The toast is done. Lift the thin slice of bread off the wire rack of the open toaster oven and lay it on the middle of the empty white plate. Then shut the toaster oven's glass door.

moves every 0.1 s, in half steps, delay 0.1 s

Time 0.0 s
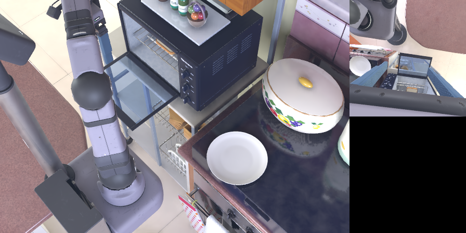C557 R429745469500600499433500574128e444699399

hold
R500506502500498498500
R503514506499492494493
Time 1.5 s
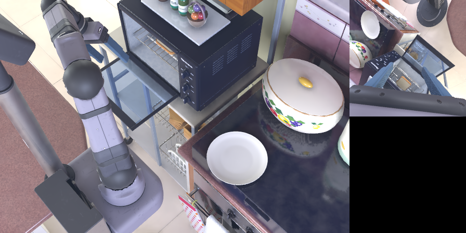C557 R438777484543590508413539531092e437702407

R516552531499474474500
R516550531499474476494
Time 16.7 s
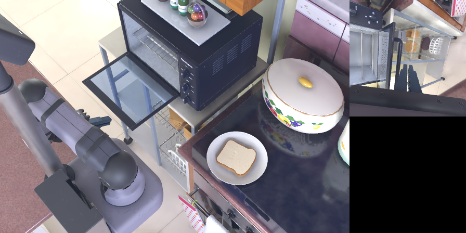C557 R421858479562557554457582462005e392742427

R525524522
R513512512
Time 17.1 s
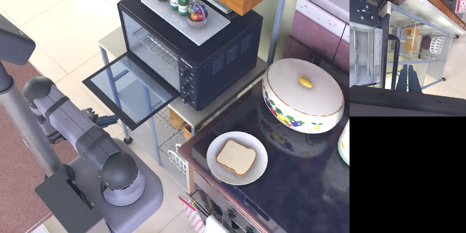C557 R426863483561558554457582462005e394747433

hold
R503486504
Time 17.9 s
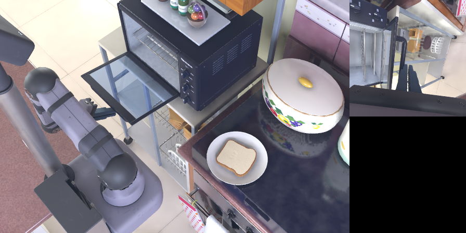C557 R426848483559562552454578458004e401733430

R525406522493500507500
R534410528493502507500
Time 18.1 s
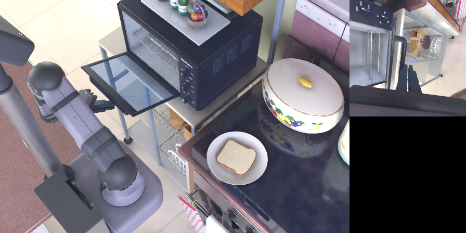C557 R427838484556566550451576456004e407723426

R541412533493502507500
R546420536493502507500
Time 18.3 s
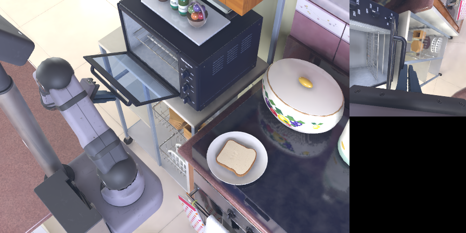C557 R430828487554569548449572454004e415716422

R548424539493500507500
R553430543493500507500
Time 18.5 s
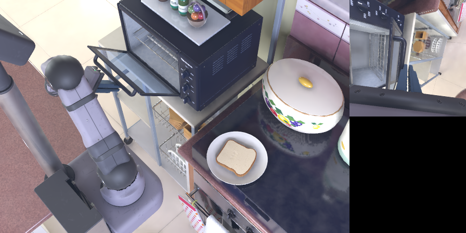C557 R434820491552572546446569452004e423710419

R558436546493502507500
R558446548493502505500
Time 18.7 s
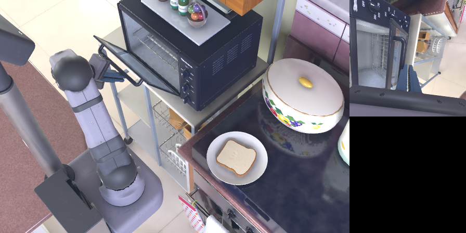C557 R440813496549575544444566450005e429707416

R556454548493500505500
R551466543495500505500
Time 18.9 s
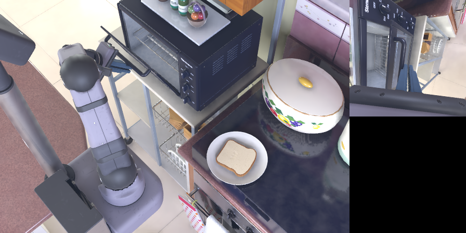C557 R446807501548577542442563448005e434705415

R546474538495500505500
R537482532497500505500
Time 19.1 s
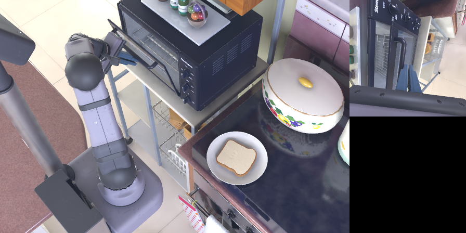C557 R451804506546579540441561447005e437705415

R532486526499500504500
R524492520498500502500
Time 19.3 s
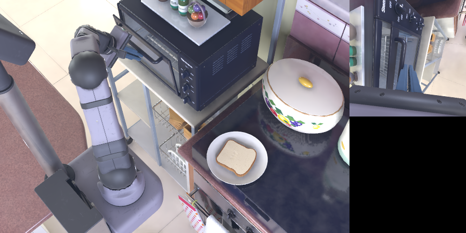C557 R455802509544581539440559446005e438705417

R515494513
R507498507
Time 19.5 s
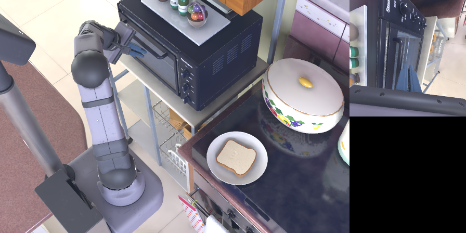C557 R457802511543582538439558445005e440706418

R503498504500500500500
hold
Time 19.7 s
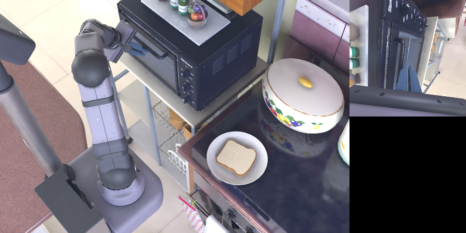C557 R458801512543582538439558445005e440706418

hold
R488498490500500500504
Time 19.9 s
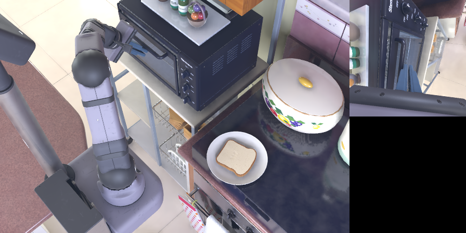C557 R458801512543582538439558445005e440706418

R473492477500500500524
R456484464
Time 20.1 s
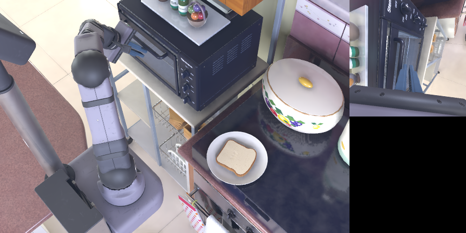C557 R456801510543582538439557445022e440706418

R444476452500500500540
R434476442500500500540
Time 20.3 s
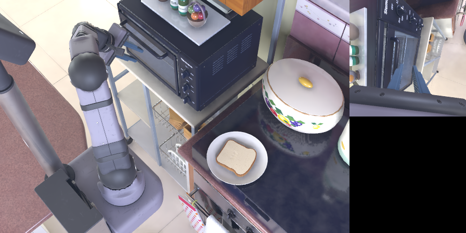C557 R451799506543582538439558445044e439704415

R429474439500500500540
R434476442498502500540
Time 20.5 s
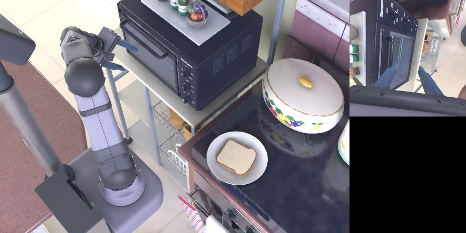C557 R443796499543581539440558446069e438703410

R441480448498502500540
R456484462498500502519
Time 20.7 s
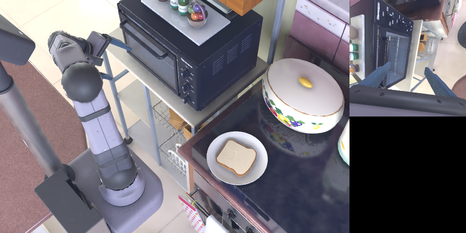C557 R437793493544581538439558446120e437701405

R471490475
R487496488
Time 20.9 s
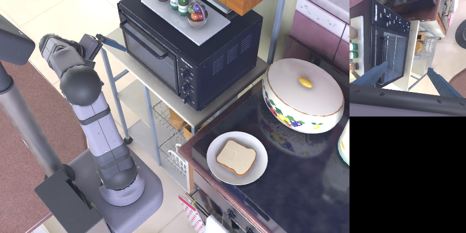C557 R432792489543582538439558446128e437701402

R495500497
hold
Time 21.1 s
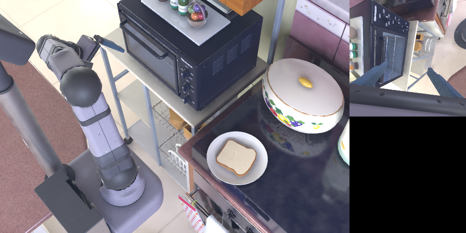C557 R431791488543582538439558445128e437700402

hold
hold
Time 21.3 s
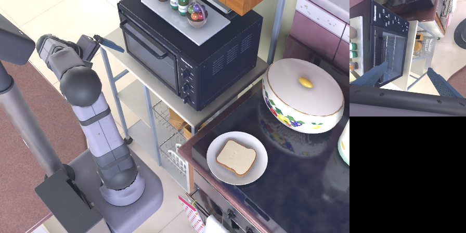C557 R431791489543582538439557445128e437700402

hold
hold
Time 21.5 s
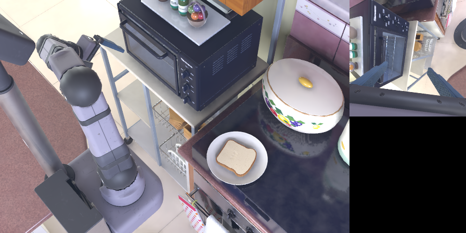C557 R431791488543582538439557445128e437700402

hold
hold
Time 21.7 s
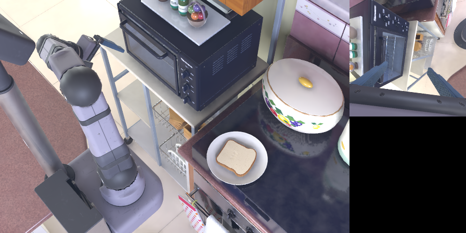C557 R431791489543582538439557445128e437700402

hold
hold
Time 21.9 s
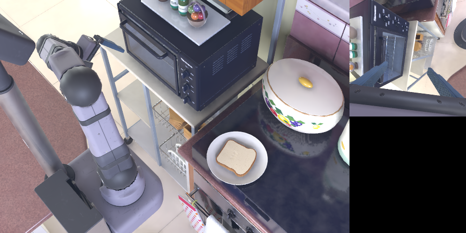C557 R431791488543582538439557445128e437700402

done
